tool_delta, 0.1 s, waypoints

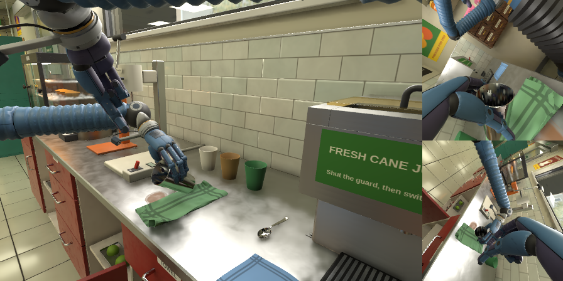R -160 91 437, 39 91 17, -41 0 91, 10, tips 17 24 144, 15 64 142, 6 35 81, -9 32 71. L -119 311 683, 34 94 -10, -59 29 75, 78, tips 15 6 143, 23 -88 142, 6 -87 143, -10 -83 137. Camera 1301, 0 27 96, 100 -1 0

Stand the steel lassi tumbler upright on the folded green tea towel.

R500499500500500500499t499494498i500500500m500500500r500500500 L492493499500531484485t500478503i499518498m500510498r500504500
